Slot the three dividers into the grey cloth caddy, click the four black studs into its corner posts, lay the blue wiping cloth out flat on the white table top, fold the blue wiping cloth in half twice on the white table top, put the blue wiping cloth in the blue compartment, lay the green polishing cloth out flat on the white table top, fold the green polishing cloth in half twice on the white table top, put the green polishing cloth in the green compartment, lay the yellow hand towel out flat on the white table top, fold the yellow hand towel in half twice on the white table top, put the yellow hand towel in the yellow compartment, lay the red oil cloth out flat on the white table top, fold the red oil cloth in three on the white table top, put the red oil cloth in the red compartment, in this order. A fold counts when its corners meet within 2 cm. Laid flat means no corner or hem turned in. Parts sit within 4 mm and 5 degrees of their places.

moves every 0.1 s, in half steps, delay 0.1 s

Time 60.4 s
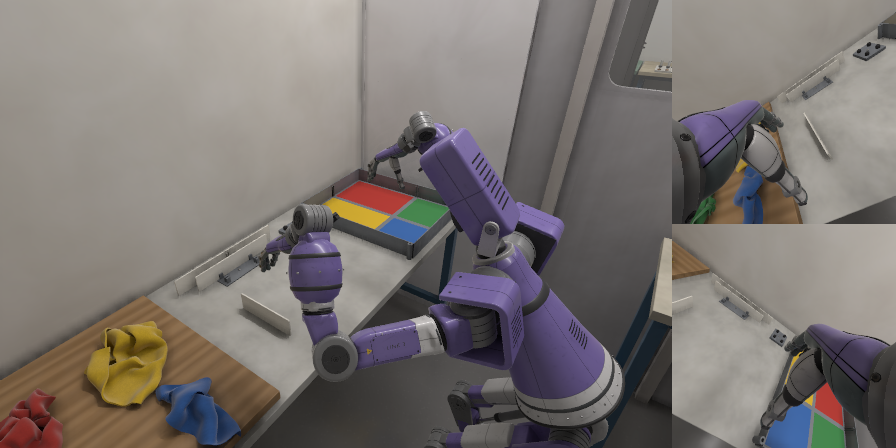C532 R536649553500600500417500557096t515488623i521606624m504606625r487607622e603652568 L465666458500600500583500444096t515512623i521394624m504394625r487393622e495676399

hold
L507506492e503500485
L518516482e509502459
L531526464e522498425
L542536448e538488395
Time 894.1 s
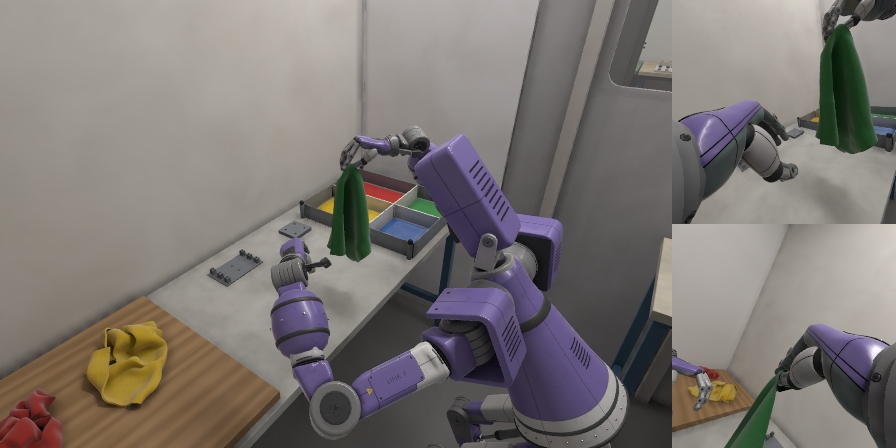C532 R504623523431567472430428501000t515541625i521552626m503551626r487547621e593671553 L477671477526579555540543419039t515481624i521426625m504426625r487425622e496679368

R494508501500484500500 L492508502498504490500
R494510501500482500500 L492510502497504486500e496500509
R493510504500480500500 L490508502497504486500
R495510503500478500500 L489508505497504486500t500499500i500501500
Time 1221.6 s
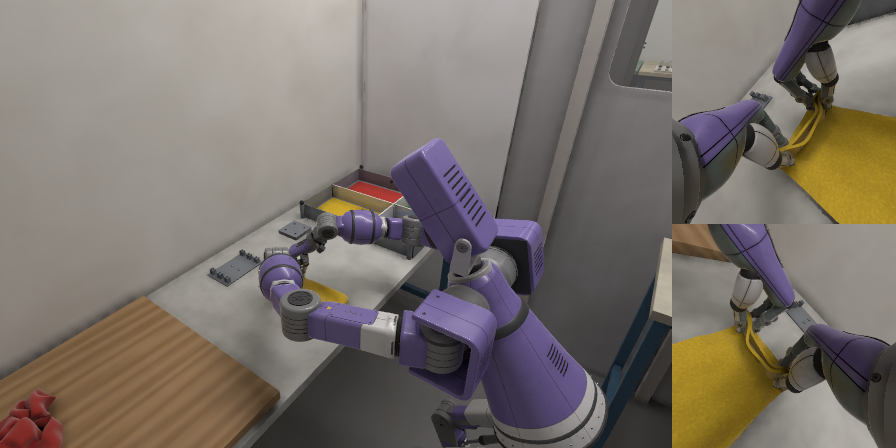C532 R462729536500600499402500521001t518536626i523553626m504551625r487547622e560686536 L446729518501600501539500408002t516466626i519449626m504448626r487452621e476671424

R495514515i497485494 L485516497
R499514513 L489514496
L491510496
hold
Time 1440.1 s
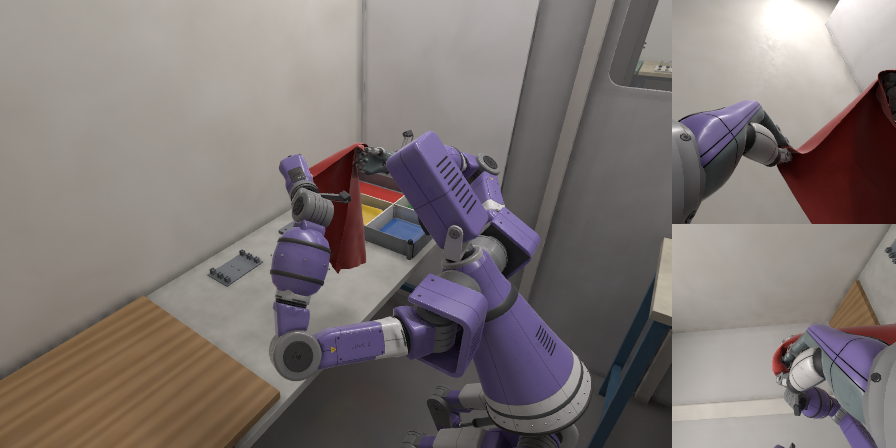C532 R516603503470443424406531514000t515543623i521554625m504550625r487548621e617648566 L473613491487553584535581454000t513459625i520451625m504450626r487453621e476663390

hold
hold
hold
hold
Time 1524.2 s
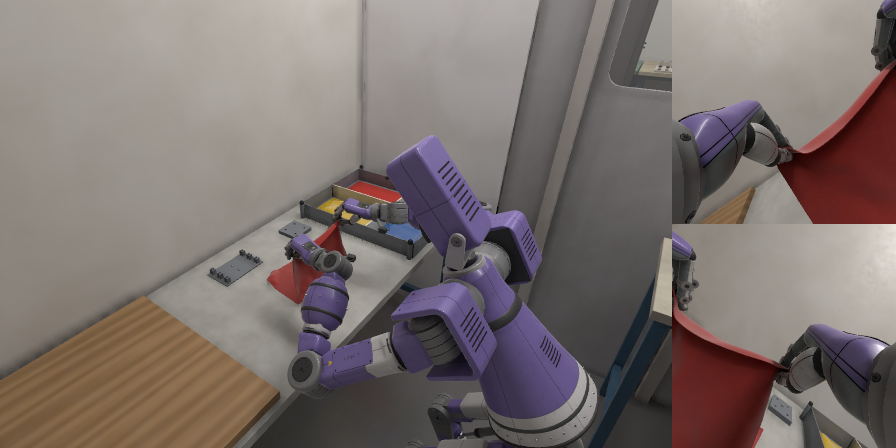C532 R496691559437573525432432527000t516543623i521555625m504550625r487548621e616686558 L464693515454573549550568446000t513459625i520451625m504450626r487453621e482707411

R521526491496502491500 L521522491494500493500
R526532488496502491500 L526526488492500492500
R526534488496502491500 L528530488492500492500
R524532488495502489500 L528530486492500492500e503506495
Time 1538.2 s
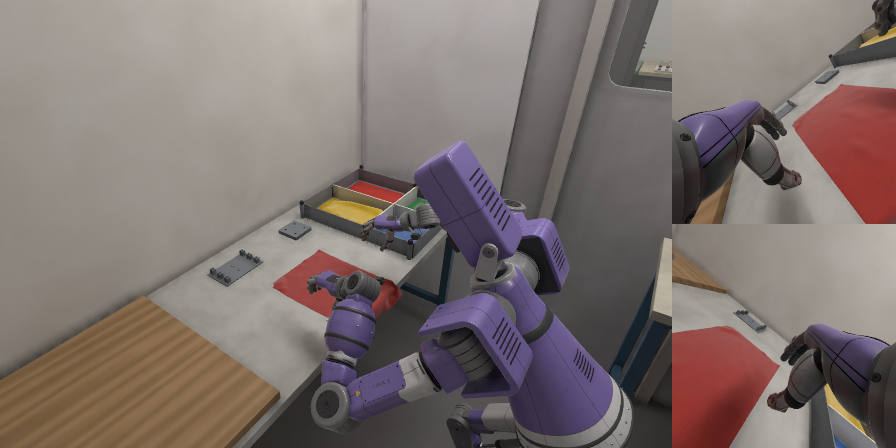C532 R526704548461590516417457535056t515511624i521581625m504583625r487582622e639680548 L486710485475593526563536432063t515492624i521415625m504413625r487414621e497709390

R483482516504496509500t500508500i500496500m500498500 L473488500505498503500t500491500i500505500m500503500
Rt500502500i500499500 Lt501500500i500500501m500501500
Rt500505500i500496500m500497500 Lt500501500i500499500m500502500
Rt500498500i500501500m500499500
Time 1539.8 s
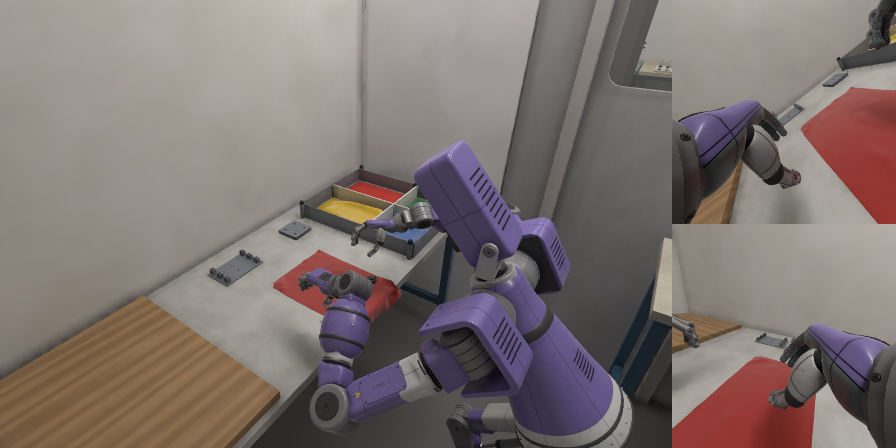C532 R516701532446577466422470554050t515514624i521579625m504579625r487580622e635683548 L481708485473592528563539433060t515490624i521416625m504416625r487415621e496707388

R473470424399502508500
R475458432393502506500e480518500
R474448440381504500500
R476440456376504497500e477522497
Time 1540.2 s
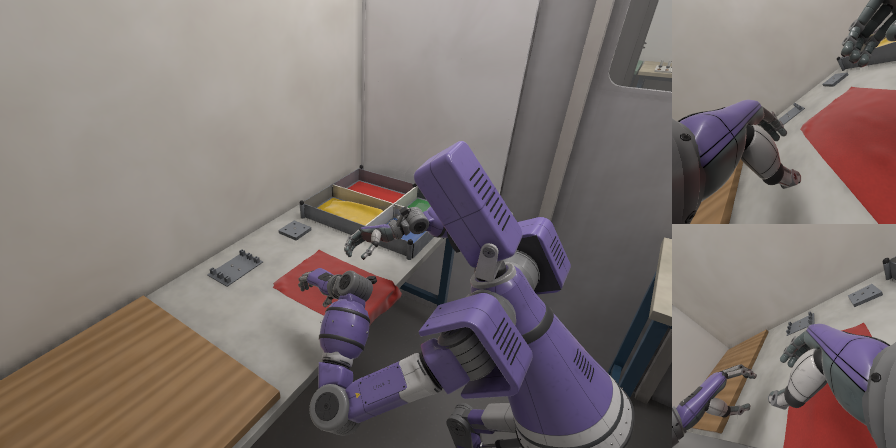C532 R510691515442528423424515563050t515514624i521579625m504579625r487580622e630687548 L481708485473592528563539433060t515490624i521416625m504416625r487415621e496708388

R475438471367506493500
R472442492362506488500e474524495
R470448511357504485500
R470456529355502483500
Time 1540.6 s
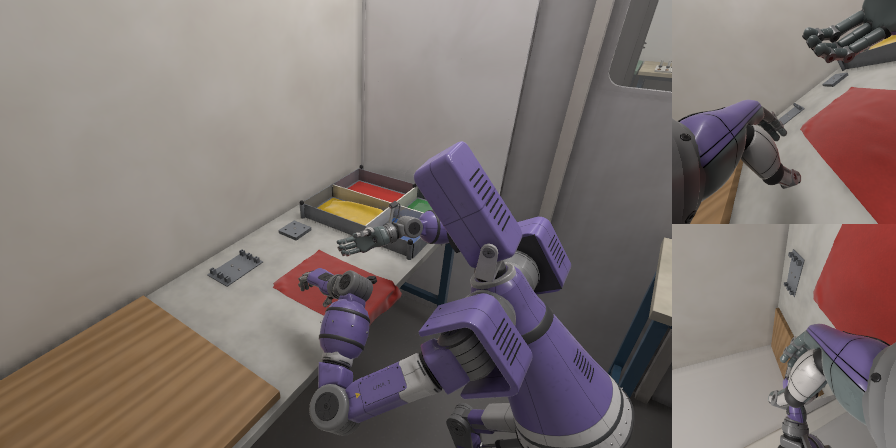C532 R504675511438454436429567520050t515514624i521579625m504579625r487580622e625693547 L481708485473592528563539433060t515490624i521416625m504416625r487415621e496708389

R471460543353502484500
R478462558359506491500
R487466571370510494500e487500499
R493478588372514494500
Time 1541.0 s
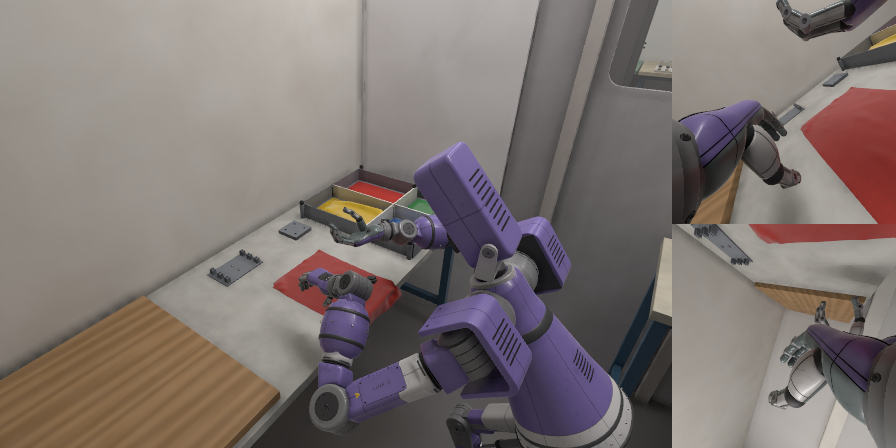C532 R498665524432428509435555448050t515514624i521579625m504579625r487580622e620697546 L481708485473592528563539433060t515490624i521416625m504416625r487415621e496708389

R497496597370516494500
R502516592372516494500
R505534577378516494500e497492503
R508546562382518494500
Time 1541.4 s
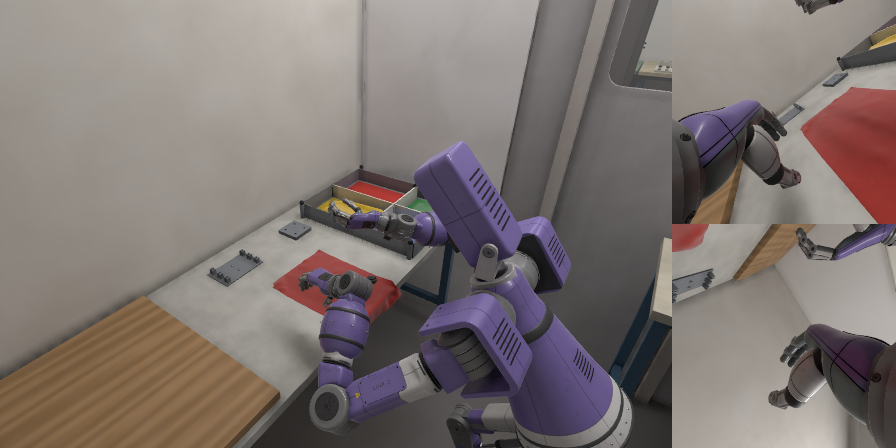C532 R498667546434473570429495430050t515514624i521579625m504579625r487580622e618696546 L481708485473592528563539433060t515490624i521416625m504416625r487415621e496708389

R512558546386518495500e495492503
R517562529392520493500
R519562512402520491500e497492503
R522560497411520489500
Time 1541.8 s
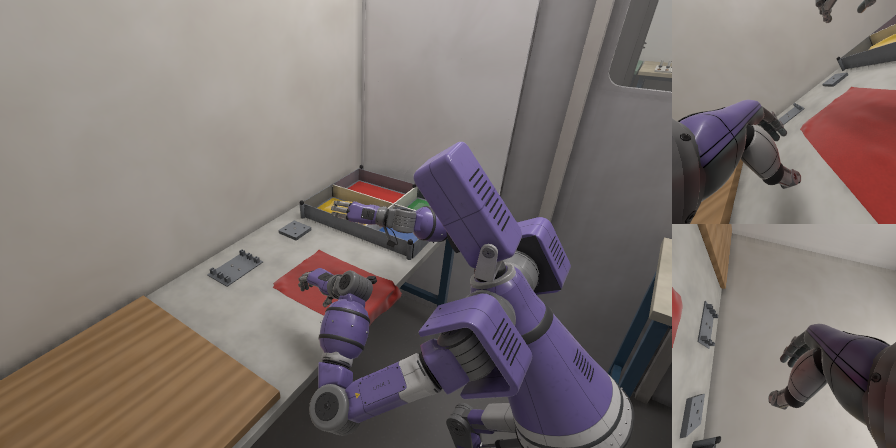C532 R501682555445540574419452466050t515514624i521579625m504579625r487580622e617695547 L481708485473592528563539433060t515490624i521416625m504416625r487415621e496708389

R525556490417522488500e497492503
R523550483428520487500
R524544480438518487500e498492502
R524540478446516487500
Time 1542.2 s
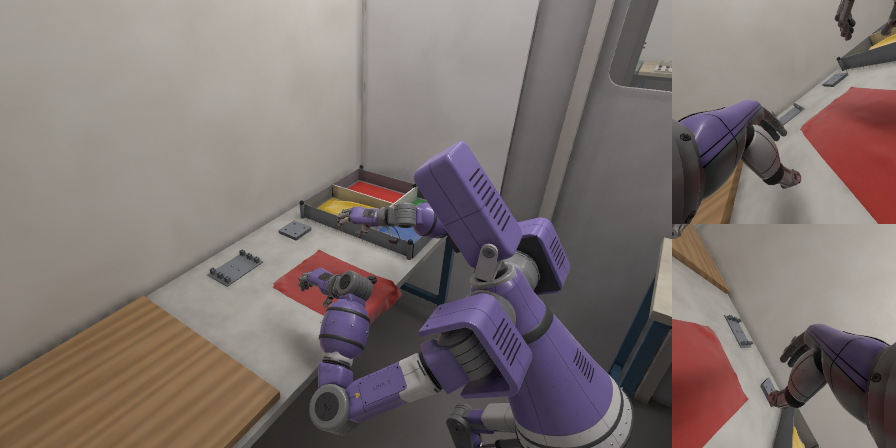C532 R507696552460580544413452509050t515514624i521579625m504579625r487580622e616694547 L481708485473592528563539433060t515490624i521416625m504416625r487415621e496708389

R522534481452516488500e500494502
R517532486461516490500
R514524491470512492500e502496502
R510518492478508495500
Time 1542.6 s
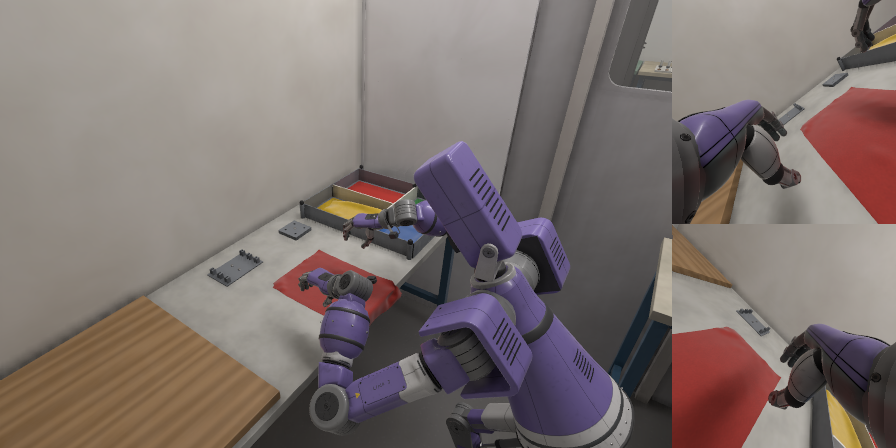C532 R512704547471594519412466534050t515514624i521579625m504579625r487580622e616693547 L481708485473592528563539433060t515490624i521416625m504416625r487415621e496708389

R505510497487506497500
R502504498
hold
hold
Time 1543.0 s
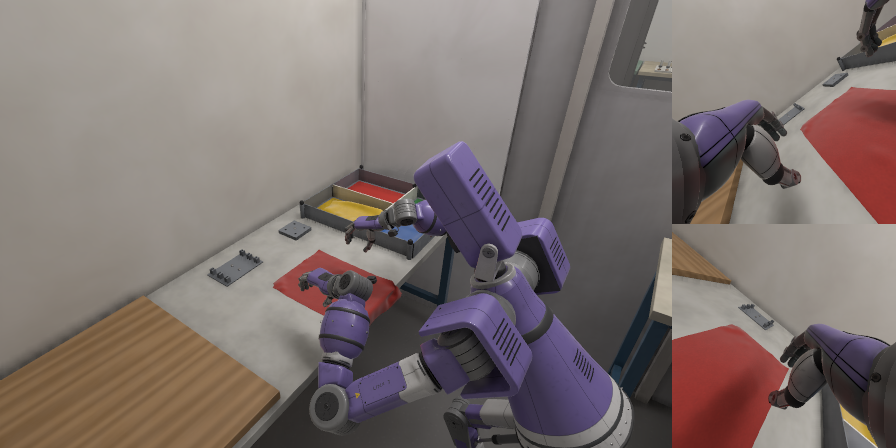C532 R513706546473596512413471539050t515514624i521579625m504579625r487580622e617693547 L481708485473592528563539433060t515490624i521416625m504416625r487415621e496708389

hold
B506497500
B517491500
L497502505 B530485500
B541479501
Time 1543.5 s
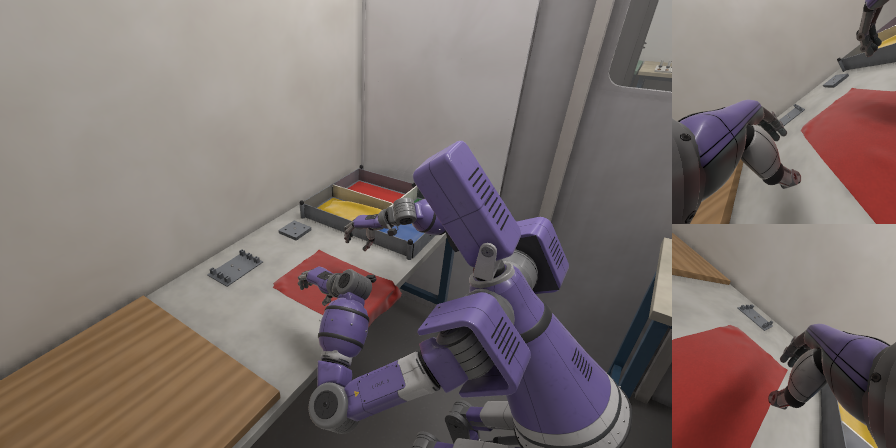C532 R512705548473595512413470539050t515514624i521579625m504579625r487580622e615693550 L480708487473592529563539433060t515490624i521416625m504416625r487415621e494708392

B548475501
B550474501
B550474501
B544477501
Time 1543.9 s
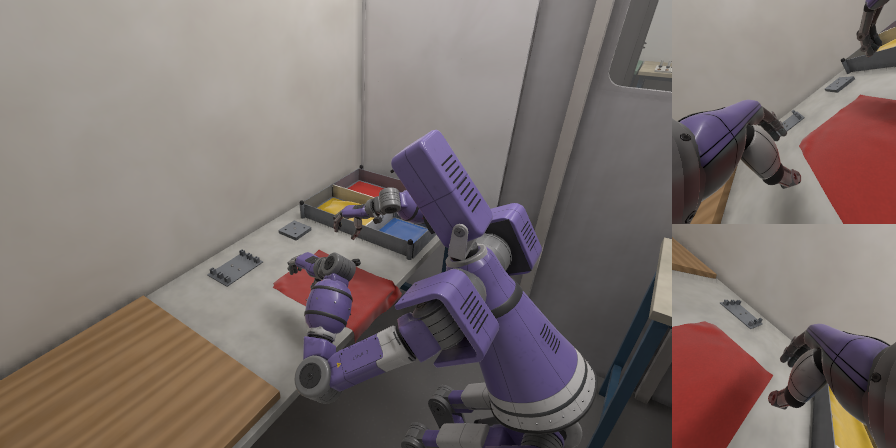C532 R502706568473596512413470539050t515514624i521579625m504579625r487580622e605693570 L470708507473592528563539433060t515490624i521416625m504416625r487415621e485708411

B534482500
B522488500
B509496500
hold
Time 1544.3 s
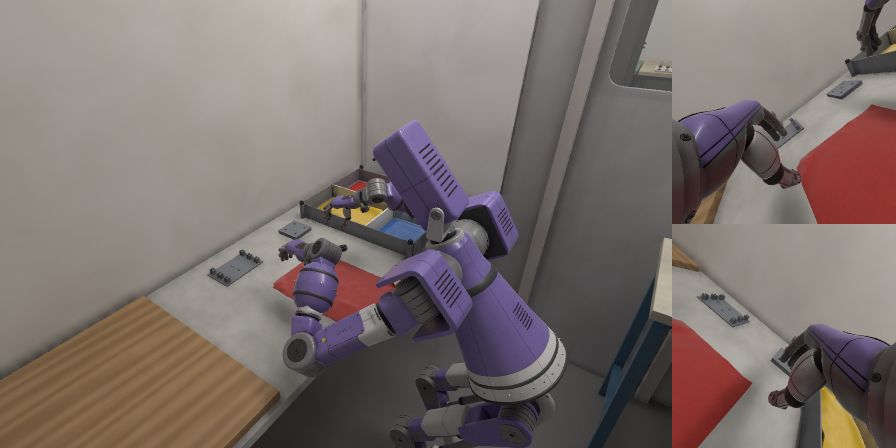C532 R493706585473596512413471539050t515514624i521579625m504579625r487580622e597693586 L461708524473592528563539433060t515490624i521416625m504416625r487415621e477708427

hold
hold
hold
hold
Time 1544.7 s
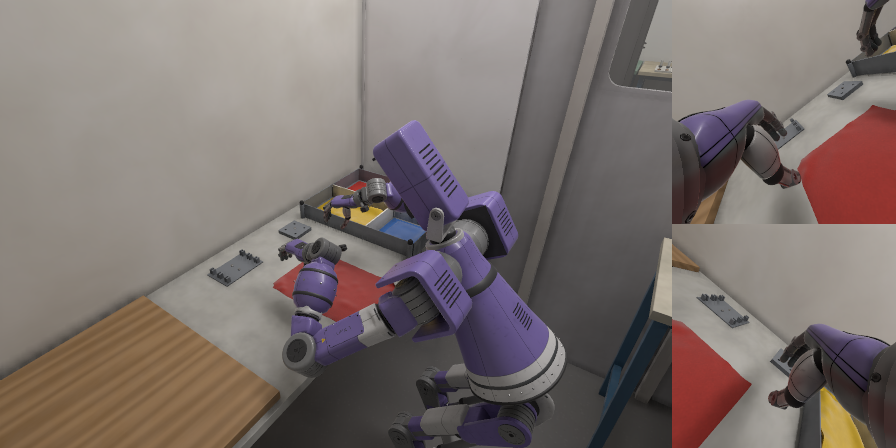C532 R493706584473596512413470539050t515514624i521579625m504579625r487580622e597693586 L462708523473592528563539433060t515490624i521416625m504416625r487415621e477708427

hold
hold
hold
R493506504499494496500i500501500 L497508505497496497500
R485512505499486494500t500498500i500502500m500501500r500501500 L492516508494490493500t500499500i500501500r500501500
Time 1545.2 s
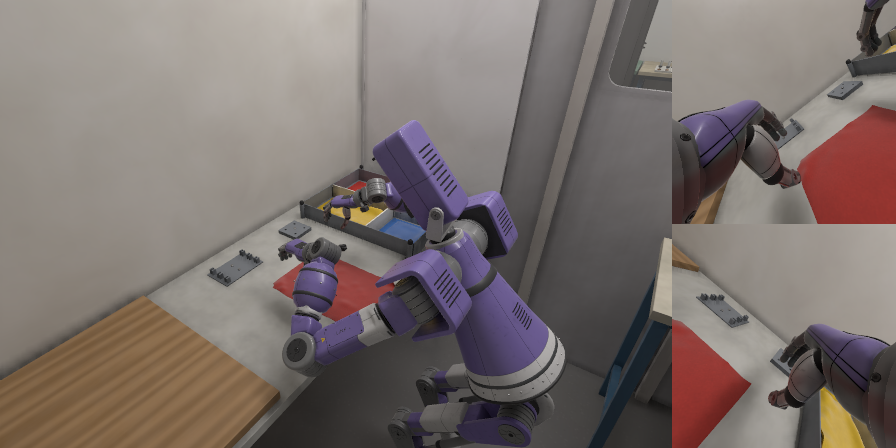C532 R493706584473596512412471538050t515514624i521579625m504579625r487580622e597693586 L461708523473592528564539433060t515490624i521416625m504416625r487415621e476708427

R477520507500478490500 L485526514493484489500t500495500i500503500m500502500
R471522507499472488500t500498500i500502500m500502500r500502500 L483532516491478488500t500498500i500502500r500502500
R466524505497468488500 L480534521491476486500t500496500i500503500
R467526507497470488500t500498500i500502500m500502500r500502500 L478532521491478486500t500501500i500501500r500502500
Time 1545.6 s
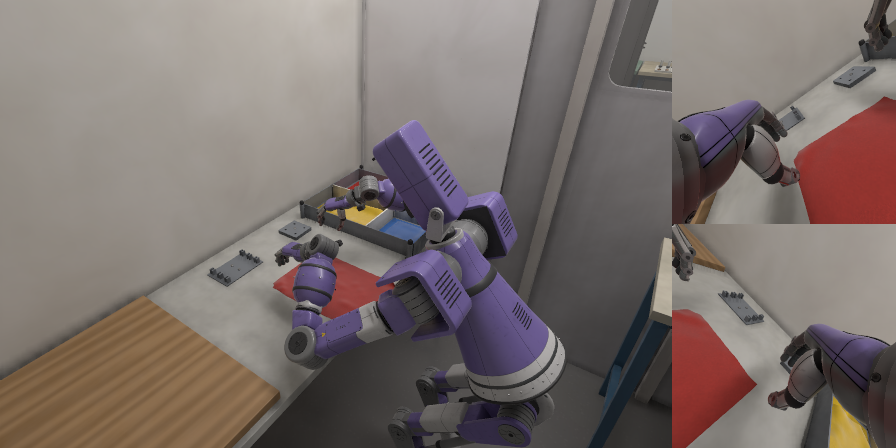C532 R488710585480598507405479522053t515513624i521581625m504581625r487581622e592692586 L458714526478596519575529441055t515488625i521418625m504417625r487416621e477709434

R467526509499470488500 L480536523491478486500m500501500
R465526510499468488500t500498500i500502500m500502500r500502500 L482538522491476486500t500501500r500502500
R465526510499470488500 L482536520489478486500t500499500m500502500
R467526509499470488500t500498500m500502500r500502500 L482534520491478486500t500499500m500501500
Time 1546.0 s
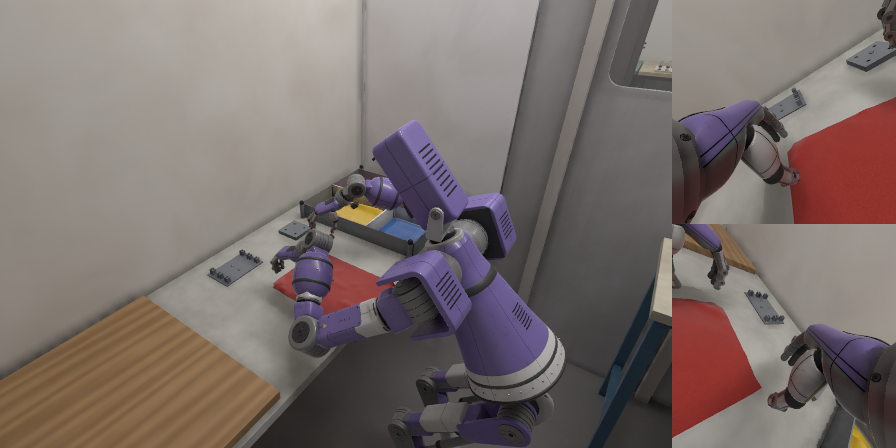C532 R481716587488599501401488499057t515511624i521583625m504583625r487583622e583691584 L454722531487599509587516453054t515488625i521419625m504418626r487418621e479710444

R473520506498476490500i500501500 L485528516493482489500t500495500i500503500m500501500
R482514504498484492500 L490522510494488493500t500499500i500501500
R492506502501492496500 L497510505497494497500
R498502500 L500502502
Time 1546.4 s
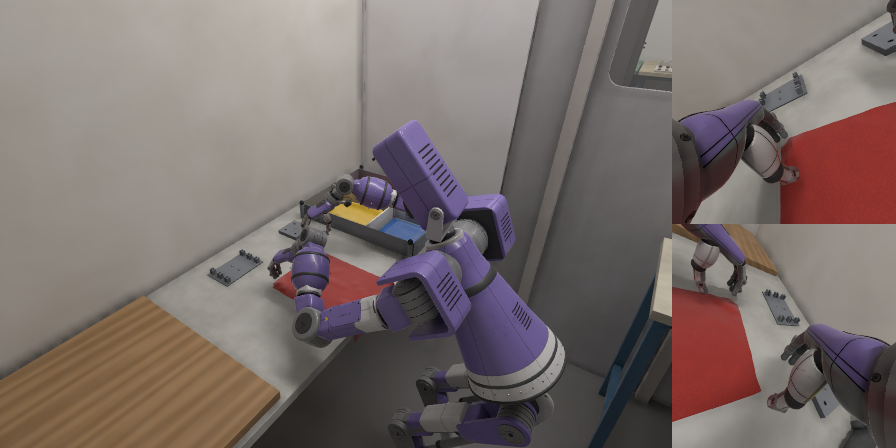C532 R476720588495600498402495483060t515509624i521584625m504584625r487585622e572690581 L452728533494600502593506463050t515485625i521420625m504419626r487419621e480710452

L500500502500500500500t500501500
R500500500 L500500500
hold
hold
hold
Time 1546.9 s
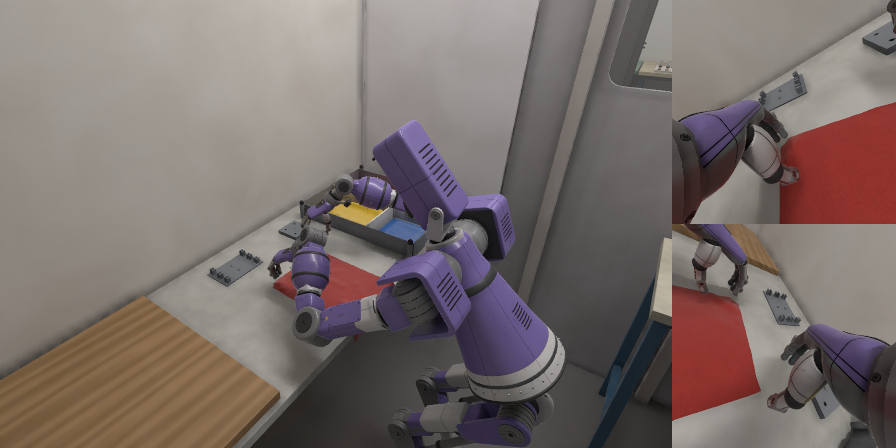C532 R476720588495600499402495483060t515509624i521584625m504584625r487585622e572690581 L452728533494600502593506464051t515486625i521420625m504419626r487419621e480710453

R502500500
hold
hold
hold
R498502498498496502500i500501500m500501500r500501500 L500506500
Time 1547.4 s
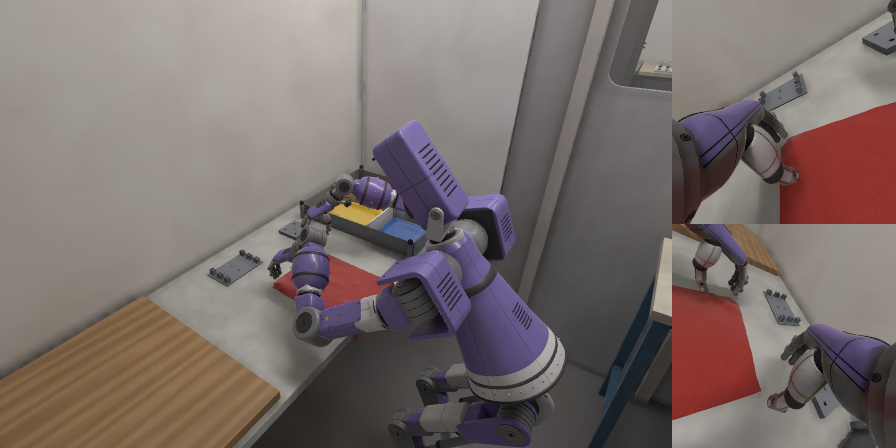C532 R476720588495600499402495483060t515509624i521584625m504584625r487585622e572690581 L452728533494600502593506464051t515486625i521420625m504419626r487419621e480710453

R493504495499494504500t500498500i500502500m500502500r500502500 L498514500500500498500
R488506494498494509500 L498526502
R487508495498492511500t500497500i500502500m500502500r500502500 L499532504500500498500e503506497
R487510497496490511500i500502500 L500530502
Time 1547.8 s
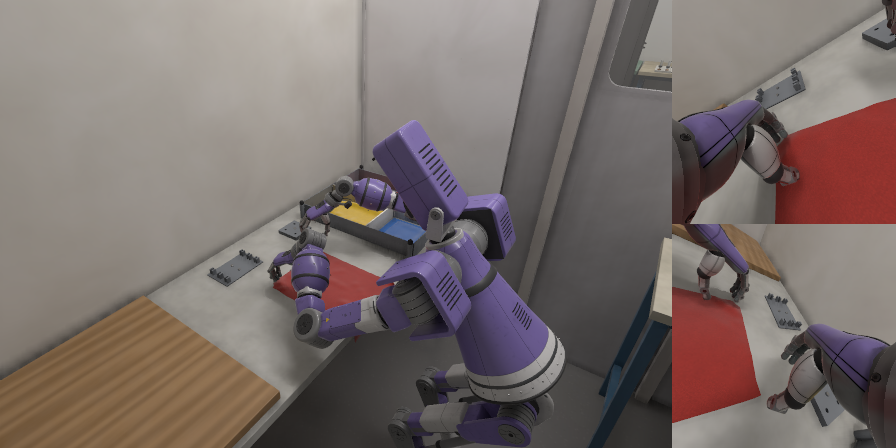C532 R474721587491600498403491479063t515508624i521586625m504586625r487586622e572691581 L452732534495600502593505464052t515486625i521420625m504419626r487419621e481711453

R485510497496490511500t500497500i500503500m500502500r500502500 L498524498500500498500
R485510495498490511500i500502500m500502500r500502500 L498518498
R485508495498492511500i500502500m500502500r500502500 L498510500
R487506497498492509500 L500508500
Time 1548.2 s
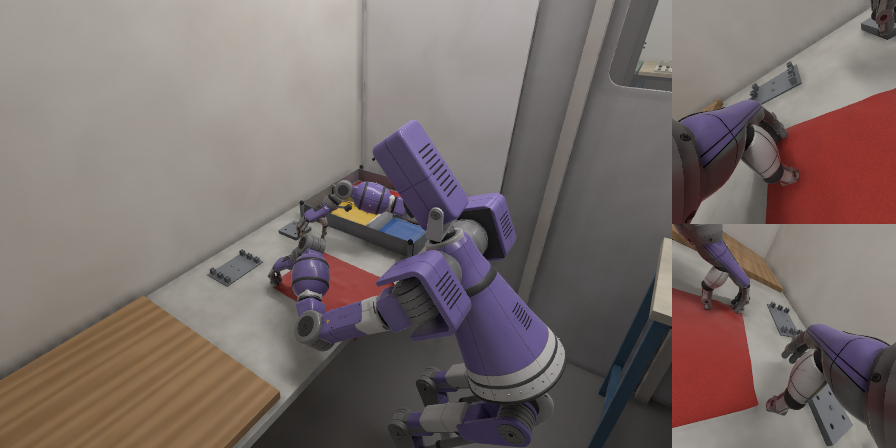C532 R471723586483598495406483472068t515505624i521588625m504588625r487589622e570694579 L451737534497600502593504463052t515486625i521420625m504419626r487419621e482712452

R489506498497494507500 L500506500
R494504499 L500504500
hold
hold
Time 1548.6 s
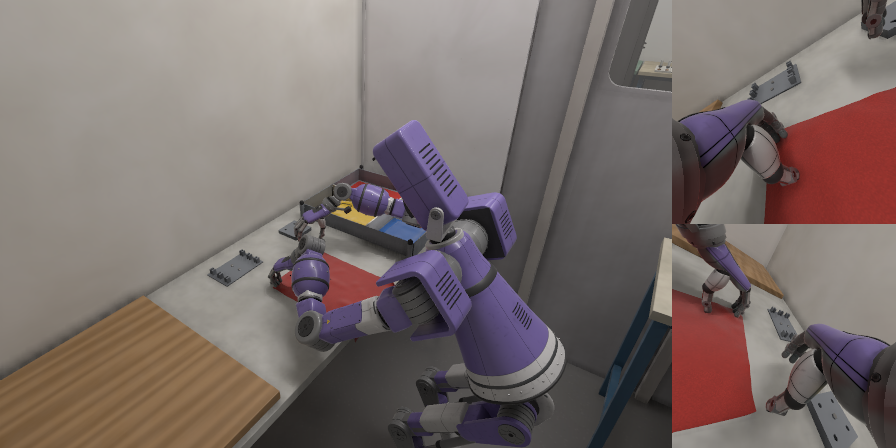C532 R469724586480598493407478469069t515505624i521589625m504589625r487589622e569695578 L451737534497600502593504463052t515486624i521420625m504419626r487419621e482713452

Lt500497500i500503500m500503500r500503500
Lt500495500m500502500r500506500
L500502500t501487498i500507499m500504499r500506500
Lt502479496i500511498m500506498r500505500
Lt502481496i500511498m500507498r500504500
L500500502t501487497i500509499m500506499r500505500
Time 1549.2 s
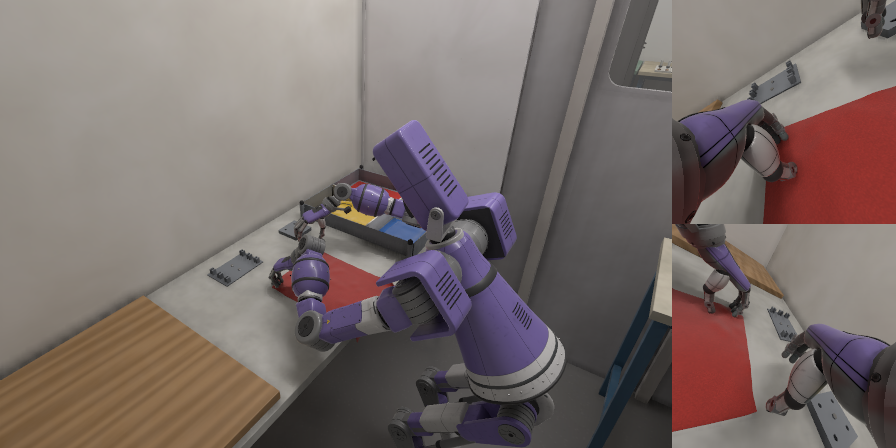C532 R469724586480598493407478469069t515505624i521589625m504589625r487589622e569695578 L451737534497600502593504463034t516475623i521427624m504424625r487425621e482713452

L500500502t499509503i500497502m500500502r500502500
Lt498511504m500497502r500503500
Lt499505502i500498501m500499501r500504500
Lt499502501m500502500r500502500
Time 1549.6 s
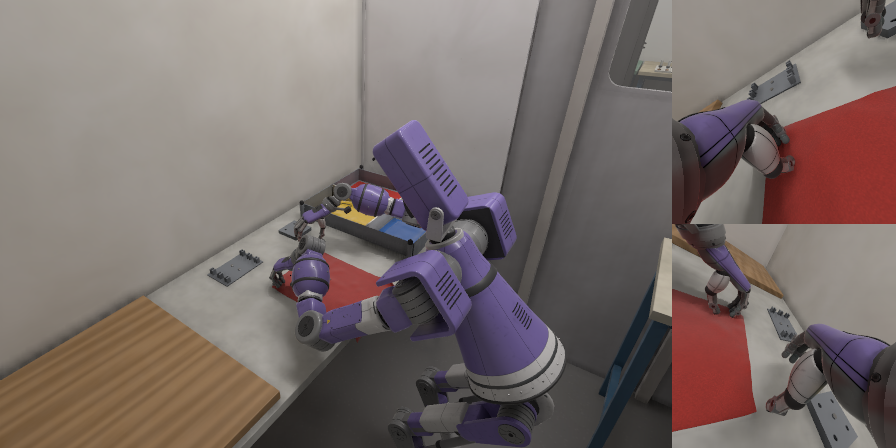C532 R469724586480598493407478469069t515505624i521589625m504589625r487589622e569695578 L451738534497600502593504464027t516471623i521430625m504427625r488429621e482713452

Lt500499501i500505500m500505500r500504500
L502500500t500499501i500504500m500505500r500504500
Lt500497500i500504500m500507500r500504500
Lt500496500i500505500r500504500
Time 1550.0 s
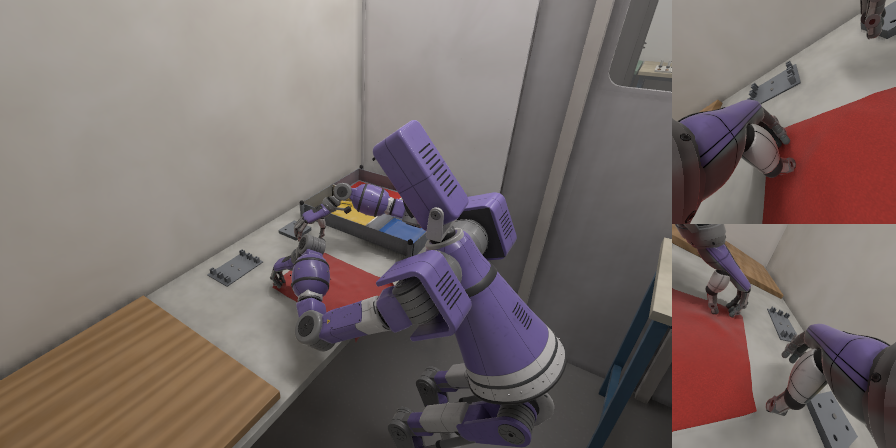C532 R469724586480598493407478469069t515505624i521589625m504589625r487589622e569695578 L451737534497600502593504463024t515471624i521434625m504431625r488434621e482713452

L500502500t500496500i500505500m500505500r500504500
Li500505500m500505500r500504500
Lt500496500i500505500m500505500r500504500
Lt500496500i500505500m500505500r500504500
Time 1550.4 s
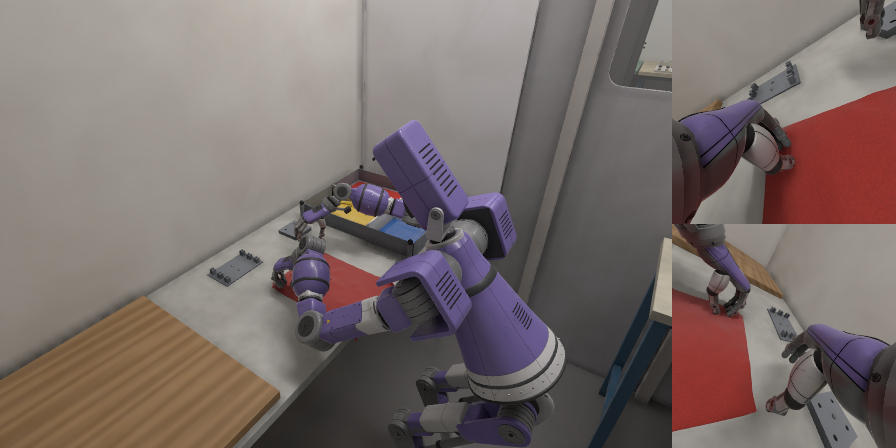C532 R469724586480598493407478469069t515505624i521589625m504589625r487589622e569695578 L452737534497600502593504463014t515467624i521440625m504437625r488439621e482713452

L498500500t500496500i500505500m500505500r500504500
Lt500495500i500505500m500505500r500505500
Lt500495500i500505500m500505500r500505500
Lt500495500i500506500m500505500r500505500
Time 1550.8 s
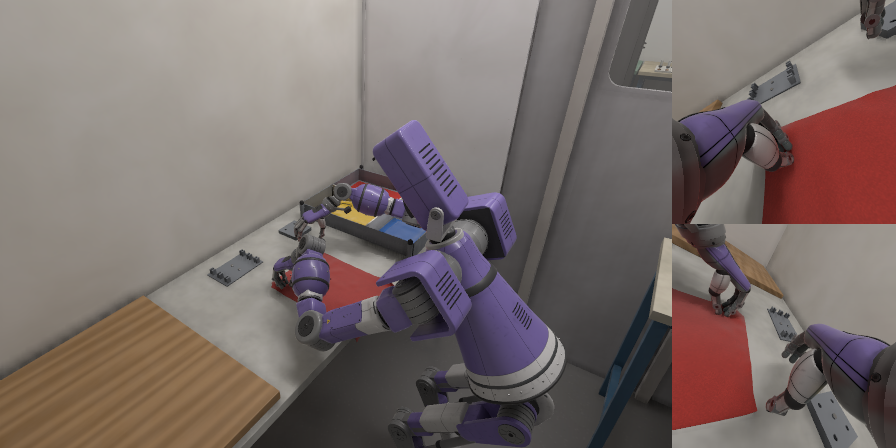C532 R469724586480598493407478469069t515505624i521589625m504589625r487589622e569695578 L451737534497600502593504463003t515463625i521445626m504444626r487444621e482713452

Lt500495500i500506499m500505500r500505500
Lt500494500m500505500r500505500
Lt500493500i500504499m500506500r500505500
L500502500t500493498i500504499m500501499r500503500
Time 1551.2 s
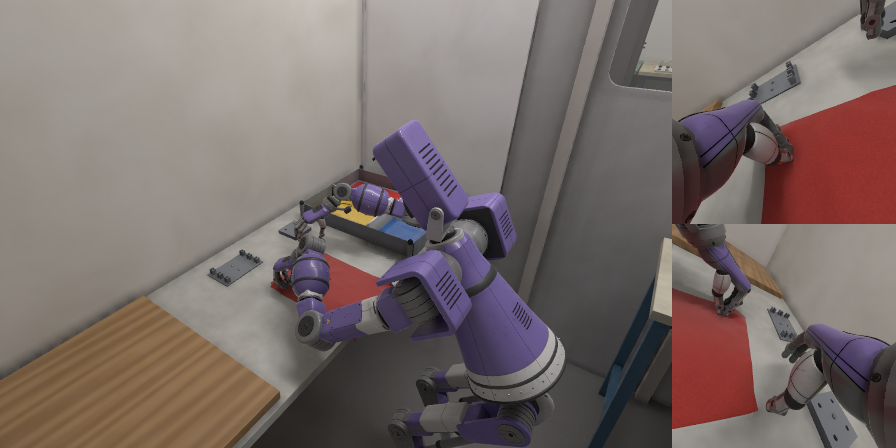C532 R469724586480598493407478469069t515505624i521589625m504589625r487589622e569695578 L451737534497600502593504463000t515460626i521450626m504450626r487450622e482713452

Lt501485495i499510496m500505498
Lt502477491i498514494m500507496
Lt503475490i498515493
Lt503475490i498513494
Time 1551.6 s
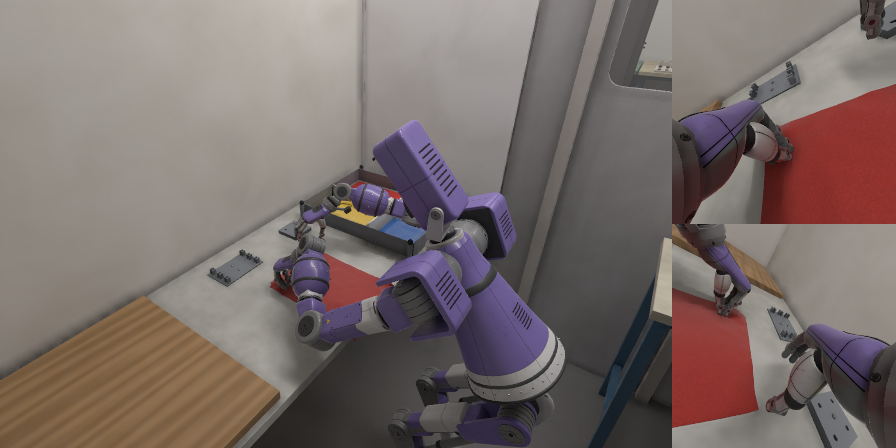C532 R469724586480598493407478469069t515505624i521589625m504589625r487589622e569695578 L451737534497600502593504463000t514458625i521452625m504452625r487453622e482713452

hold
hold
hold
hold
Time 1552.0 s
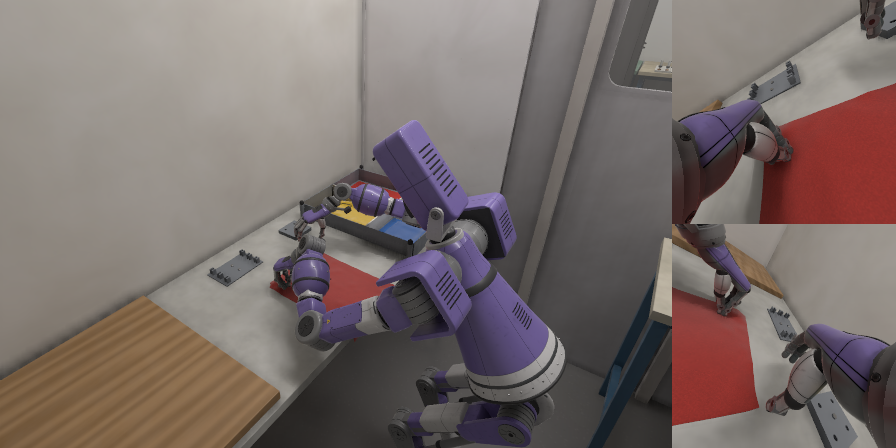C532 R469724586480598493407478469069t515505624i521589625m504589625r487589622e569695578 L451737534497600502593504463000t512458625i520453624m503453625r487453622e482713452

hold
hold
hold
hold
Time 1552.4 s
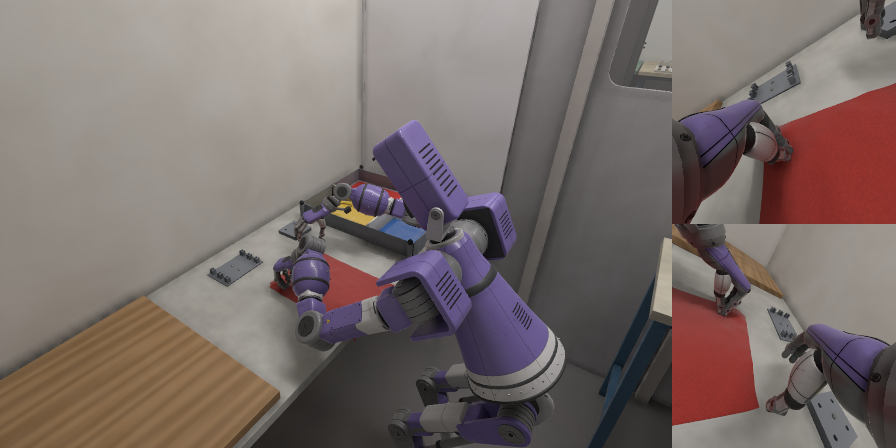C532 R469724586480598493407478469069t515505624i521589625m504589625r487589622e569695578 L451737534497600502593504463000t513458625i521453624m503453625r487453622e482713452

hold
hold
hold
hold
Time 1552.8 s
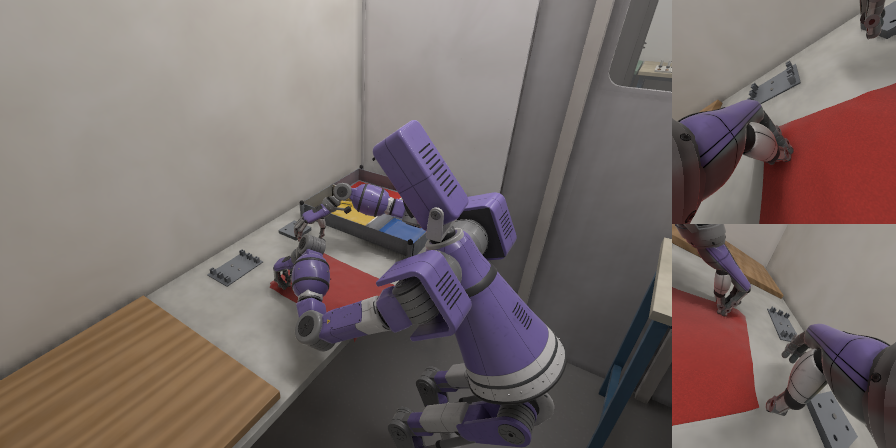C532 R469724586480598493407478469069t515505624i521589625m504589625r487589622e569695578 L451737534497600502593504463000t513458625i521453624m503453625r487453622e482713452

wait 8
L500496498
L500490498
L500484500t504483494i500507497m501502498r500497500
L500484502t503492497i500501500m501500499
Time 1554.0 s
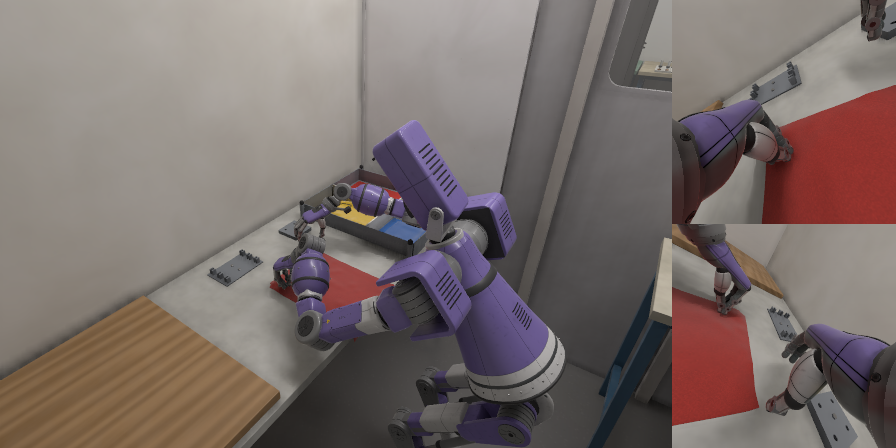C532 R468724586480598493407478469069t515505624i521589625m504589625r487589622e569695578 L451736534497600501593504464000t513458625i521453624m503453625r487453622e482712452

L498490502t502504499i500491502m500492501r500490501
L498496500t501501499i500499500m500497500r500497500
Lt501506500i500495500m500493500r500494500
L500500500500500498500t501501500m500499500r500500499
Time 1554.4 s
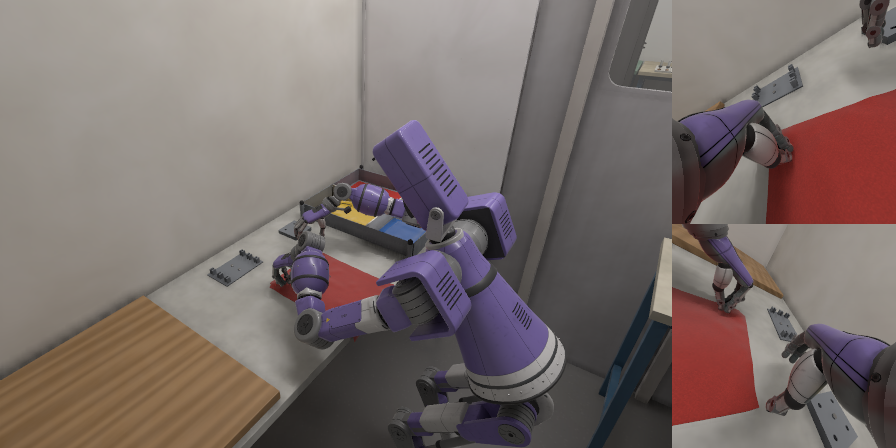C532 R469724586480598493407478469069t515505624i521589625m504589625r487589622e569695578 L451734534497600502593504463000t514460624i521450625m504447626r487446622e481712453

L498502502t501505500i500491500m500494500r500494500
L498502502t501500500i500495500m500499500r500499500
L498504502t501506500i500490500m500494500r500494500
L498506502t500510500i500489500m500490500r500490500
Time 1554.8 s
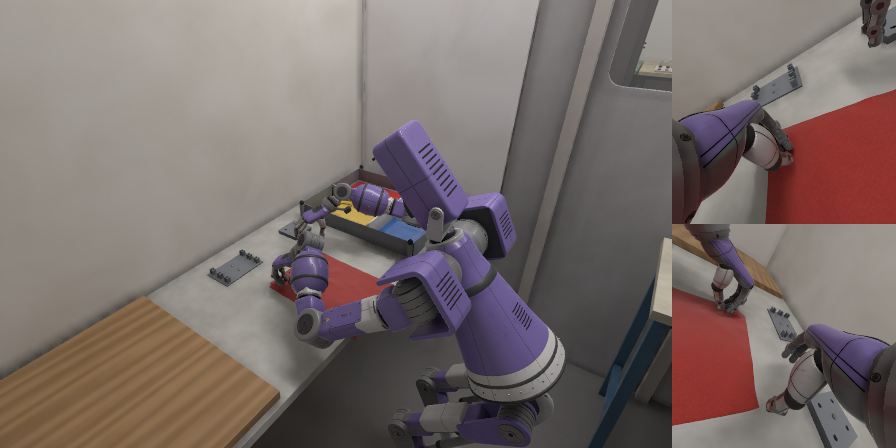C532 R469724586480598493407478469069t515505624i521589625m504589625r487589622e569695578 L451734534497600501593503463005t515463625i521444626m504443625r487443622e481711453

L500508500t500515500i500485500m500486500r500489500
L500510500t500517500i500484499m500483500r500487500
L500512500t500518500i500482500m500484500r500485500
L502512500t500518500i500482500m500482500r500480500
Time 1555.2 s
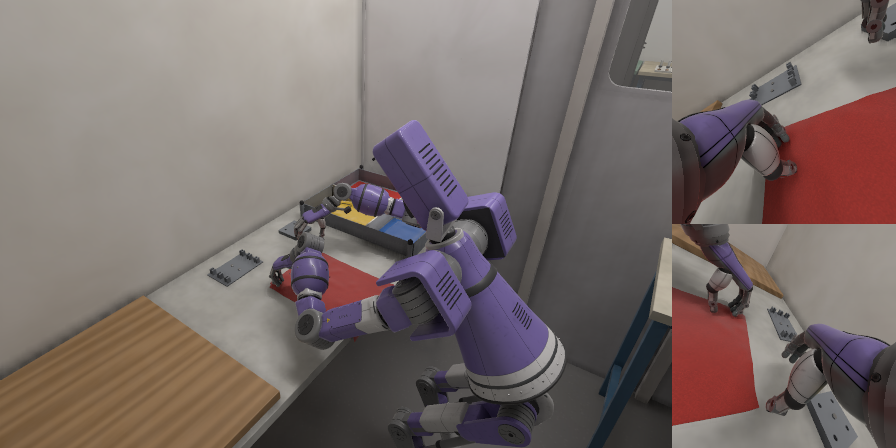C532 R469724586480598493407478469069t515505624i521589625m504589625r487589622e569695578 L451736535497600501593503463039t515480625i521426626m504426625r487429622e482712453

L500510500t500513500
L500508500t500508500r500491500
Lt501506500
hold
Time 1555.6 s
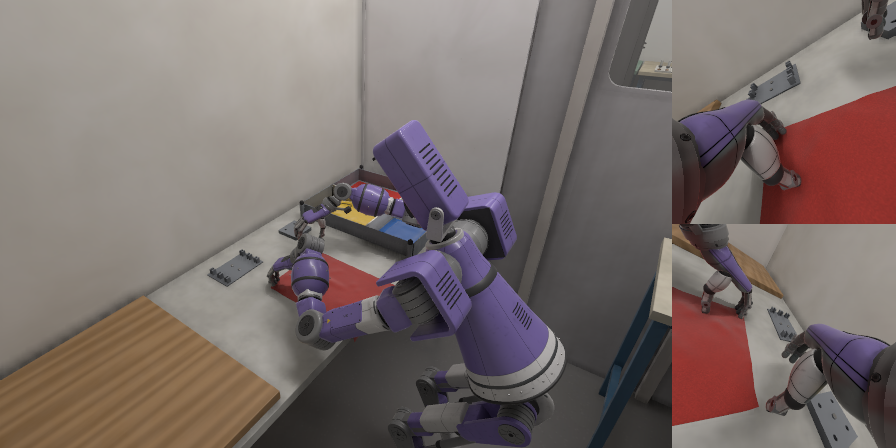C532 R469724586479598493407478469069t515505624i521589625m504589625r487589622e569695578 L451737535497600502593503463067t514494625i521411626m503411625r487411622e482713453

Lt501504499
Lt501503499
L500508500t501498500m501501500r500504500
Lt501492501i500504500m501503500r500506500
